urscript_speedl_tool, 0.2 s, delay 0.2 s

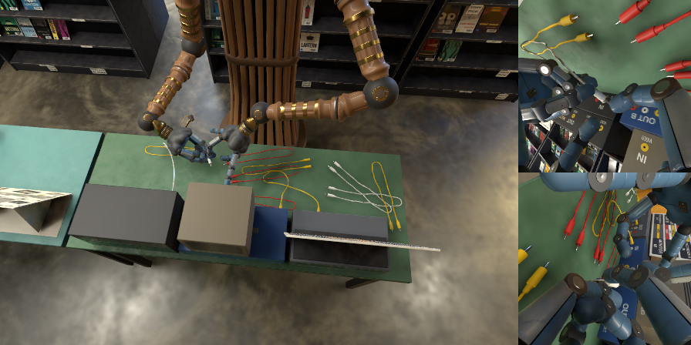R -254 1178 611, 83 40 -39, -17 -50 -85, 0, tips 0 17 153, 11 0 179, 0 -24 111, -10 0 178. L -208 1151 594, -68 66 -32, 68 73 8, 26, tips 0 23 163, 146 0 158, 0 -22 162, -145 0 159. Base. Camera 2061, -2 91 41, 100 3 0

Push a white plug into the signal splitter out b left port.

speedl(in_tool([-0.006, 0.013, 0.012, -0.01, -0.55, -0.09]), a=5) # right
rq_move(255) # right
set_thumb([0.000, 0.000, 0.000]) # right
set_index([0.000, 0.000, 0.000]) # right
set_middle([0.000, 0.000, 0.000]) # right
set_ring([0.000, 0.000, 0.000]) # right
speedl(in_tool([-0.014, 0.049, -0.076, -0.12, 0.41, 0.12]), a=5) # left
rq_move(221) # left
set_thumb([0.000, 0.000, 0.000]) # left
set_index([0.000, 0.000, 0.000]) # left
set_middle([0.000, 0.000, 0.000]) # left
set_ring([0.000, 0.000, 0.000]) # left
set_base([0.000, 0.000, 0.00])
